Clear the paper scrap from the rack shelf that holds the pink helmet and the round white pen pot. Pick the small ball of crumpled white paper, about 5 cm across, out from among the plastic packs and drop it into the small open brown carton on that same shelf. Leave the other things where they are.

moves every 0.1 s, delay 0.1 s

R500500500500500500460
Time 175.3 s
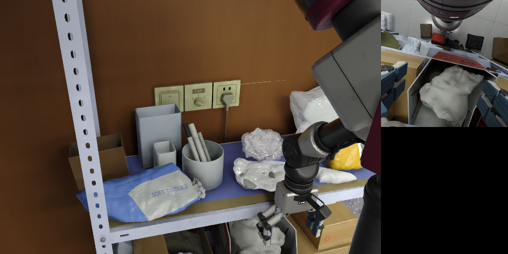C529 R562670414500600500403500475120e586553355

R499492499499502501460
R499481498499506502460
R498467496498510504460
R497455493496514505460
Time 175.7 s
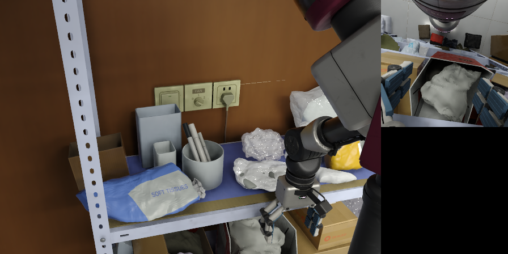C529 R562665414498600499402498481104e587553353

R495449493496516506460
R494451494496517506460
R493458495495517506464
R493464496494517507500
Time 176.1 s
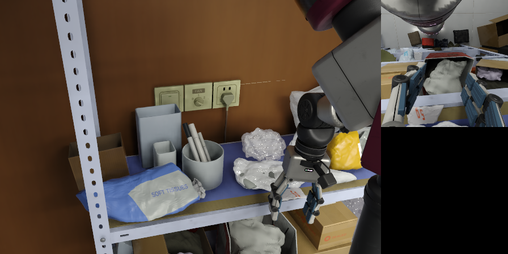C529 R560644411488599496401488505066e591554341

R492471497495517507500
R490477499495518506500
R488484499495518506500
R488490501495517507500
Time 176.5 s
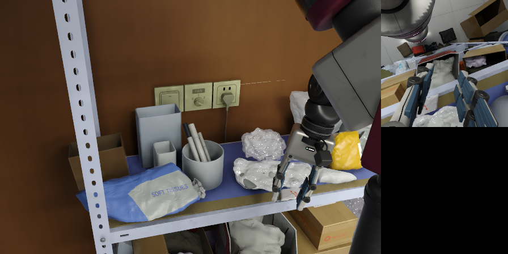C529 R555631409476597493408480534045e592554336

R488493501496517507500
R488495501496517507500
R487495501496517507500
R487495501495517507500
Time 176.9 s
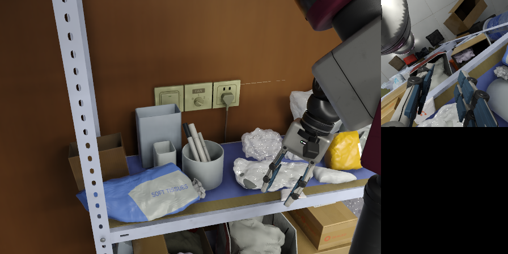C529 R551629410466594494421474555045e592554335

R488495502495517506500
R488495502496517506500
R488495501496517507500
R488495500496518507500
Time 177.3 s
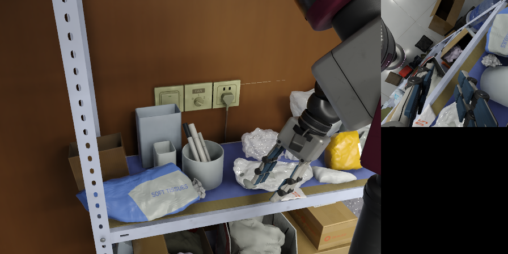C529 R545627411456590498440472575045e592555334

R488495501496517506500
R487494502496517507500
R487494502496517507500
R488495501496517507500
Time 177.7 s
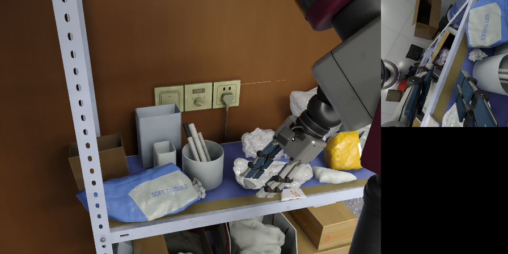C529 R540624411448585505464473589045e593556330

R488495501496517507500
R488495501496518507500
R488494502496517506500
R488494501496517506500
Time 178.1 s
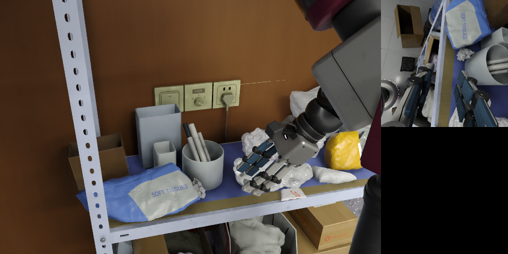C529 R535622412442580515491476597045e596557326

R488495502496517507500
R488495502496517507500
R489496502496517507500
R488498502496517507500
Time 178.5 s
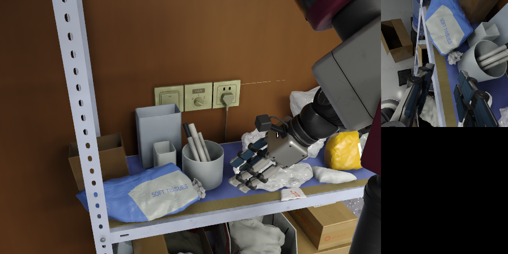C529 R529620413440576525518483597045e599558323

R488502503496517506500
R488505505496517506500
R488508506496517507500
R488513507496517507500
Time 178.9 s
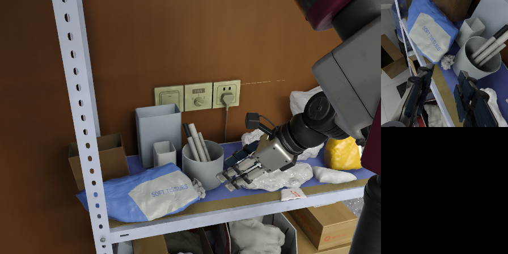C529 R524621414440572536543492590045e604559323

R490514506496514505500
R492513505497511504500
R496508504499506503500
hold
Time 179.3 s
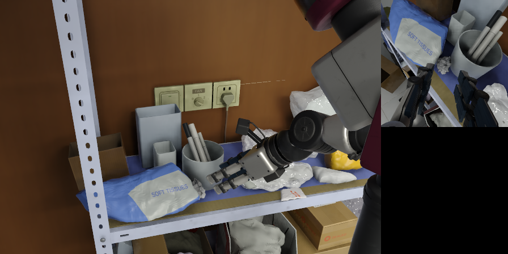C529 R520627417443570543560500580045e606558327

R500500500500501500500
hold
hold
R499501501
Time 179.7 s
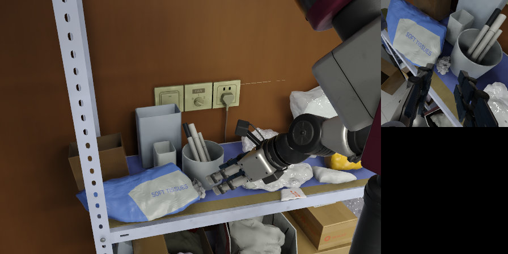C529 R520627417443569544561500579045e606558328

R496505503
R491511505500499500500
R486517508
R484519509
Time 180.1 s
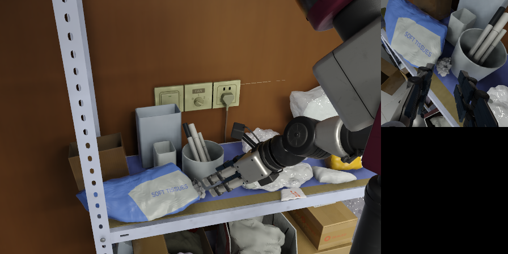C529 R516631419443570544560500580045e602556333

R484519510
R485518510
R488515509
R490512507
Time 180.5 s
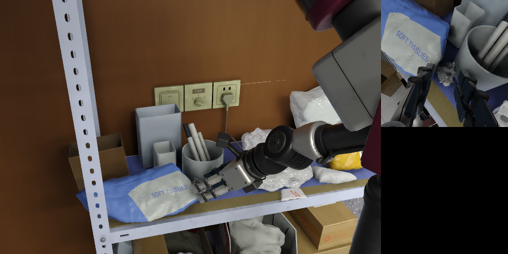C529 R511638423443570543560500580045e596554341

R493509505
R495506504
R497504503
hold
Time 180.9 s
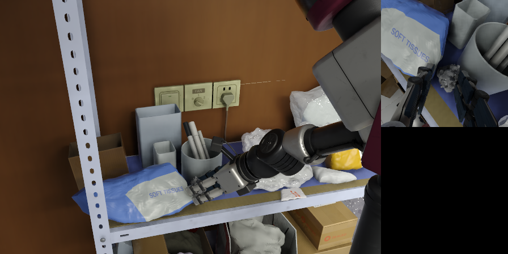C529 R508641425443569543560500580044e592553345

hold
R499501500
hold
hold
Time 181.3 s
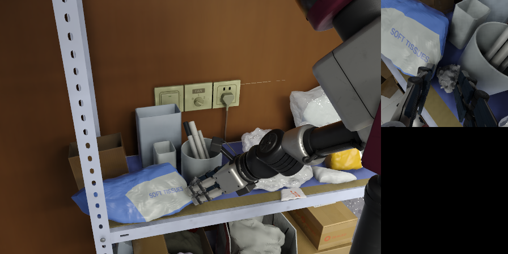C529 R508642425443569544560500580045e592553346

R499501501500500500463
hold
hold
hold
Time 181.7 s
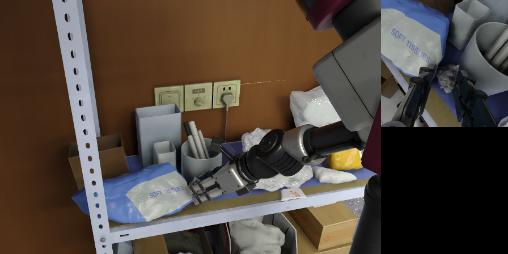C529 R508642425442569543560500580034e592553346

hold
hold
hold
hold
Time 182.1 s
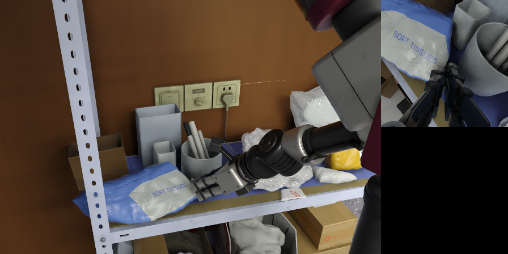C529 R508642425442569543560500580006e592553346

hold
hold
hold
hold
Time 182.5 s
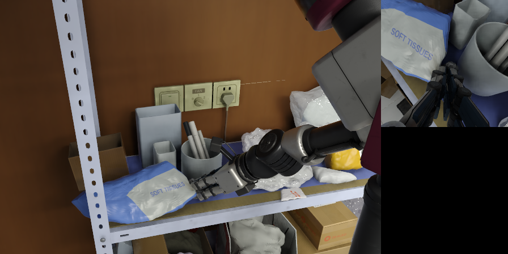C529 R508642425442569544560500580005e592553346

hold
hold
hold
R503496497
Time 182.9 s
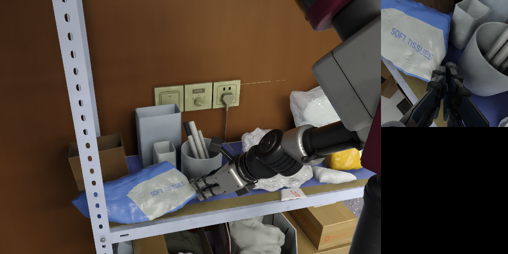C529 R508642425443569544560500580005e592553346

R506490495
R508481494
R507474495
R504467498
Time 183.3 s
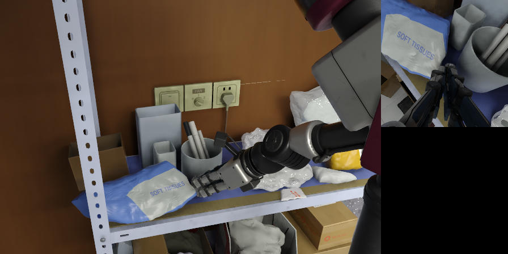C529 R510636423442569544560500580007e595554342

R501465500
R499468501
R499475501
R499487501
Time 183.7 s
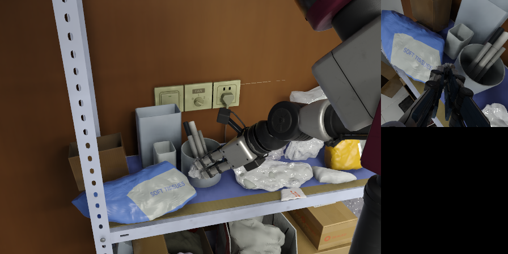C529 R511622423443569544560500580010e600555336

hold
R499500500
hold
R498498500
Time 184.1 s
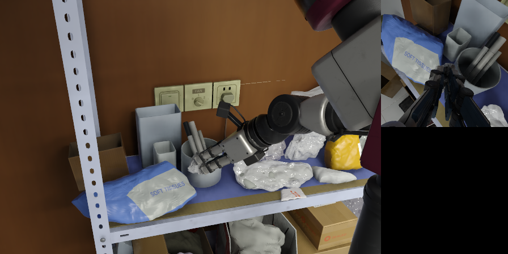C529 R511620423443569543560500580008e601555336

R491491503500498500500
R482484506500496500500
R471479510500494501500
R462478513500493501500
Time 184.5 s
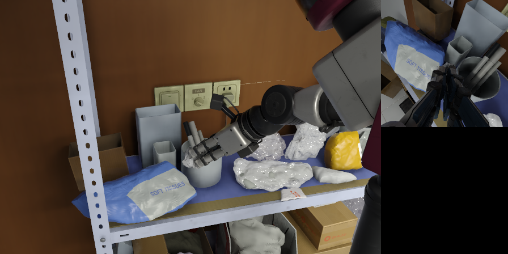C529 R506615425441569541557500582004e599555338

R454483515500492501500
R450489517501492501500
R448494518501493501500
R448497518501493502500
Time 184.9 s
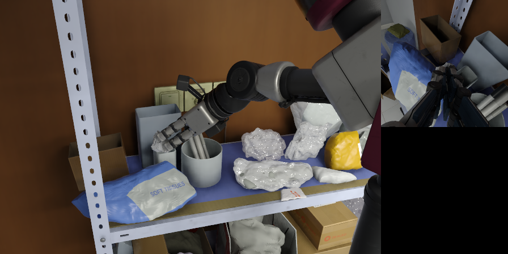C529 R486609431436569535548500588004e587553351

R447499517501493502500
R448499517501493502500
R448501518500494502500
R451503517500494501500
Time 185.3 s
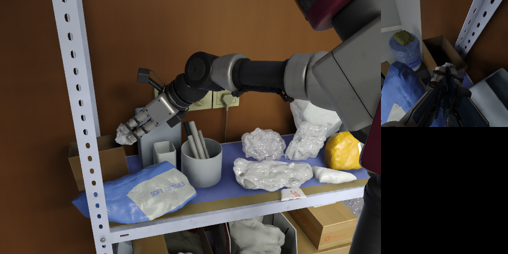C529 R464608439432568528539500592004e571556365

R460508514501495501500
R470512510501497502500
R481513506
R490510503
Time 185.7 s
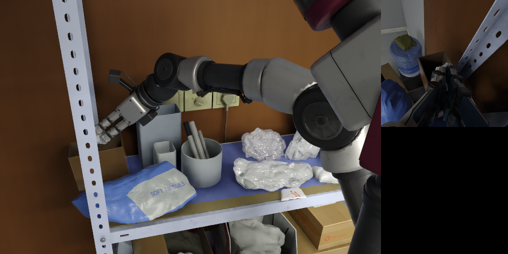C529 R447613444430567524533500594004e555564377

R496506502
hold
hold
hold
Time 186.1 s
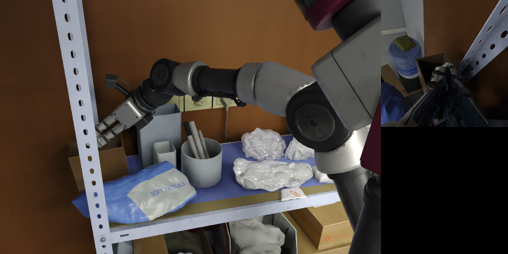C529 R446614445430567524533500594004e554565377

R500498500500500500540
R500497500500500500540
R500496500500500500540
R500496500500500500540
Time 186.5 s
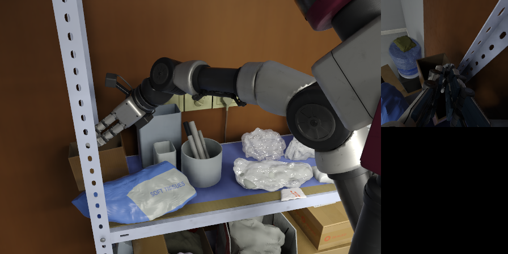C529 R446614445430567524533500594017e554565377

R500496500500500500540
R500497500500500500540
R500495500500500500540
R500493500500500500533
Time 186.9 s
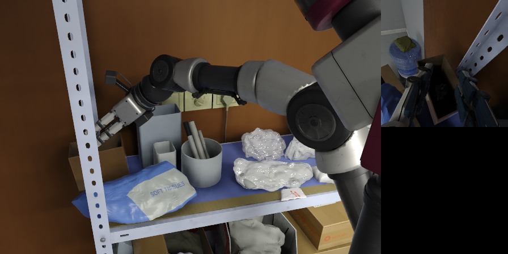C529 R446612445430567524533500594052e555565377

R502490499
R505486498
R511480496
R519477494
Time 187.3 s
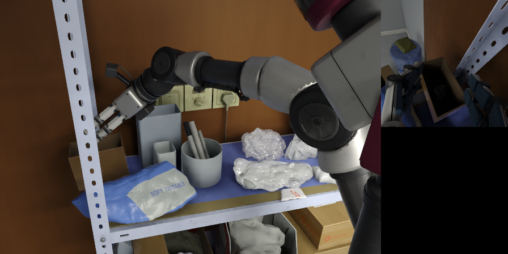C529 R447607444430567525533500594080e556564377

R527475491
R533474488
R533475488
R529479490
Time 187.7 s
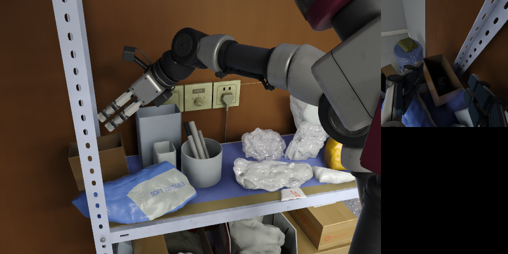C529 R460596440429566525533500594080e564559371

R522484493
R516489495
R508494497
hold
